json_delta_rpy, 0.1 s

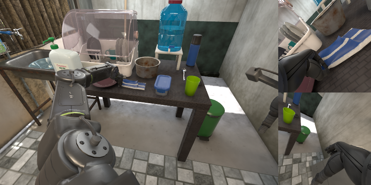R 499 71 253, 0 0 -100, 100 0 0, 81, tips 13 -10 103, 18 89 104, 3 90 105, -11 90 102, -24 88 86. L 411 767 11, 3 4 -100, -71 -71 -5, 0, tips 14 -34 102, 14 -47 103, 5 -37 59, -8 -34 53, -18 -33 47. Camera 101 75 504, 45 67 -60, 83 -56 0

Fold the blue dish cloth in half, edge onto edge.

{"left": {"position": {"x": -0.1, "y": -0.2, "z": 0.3}, "grip": 0.11}}
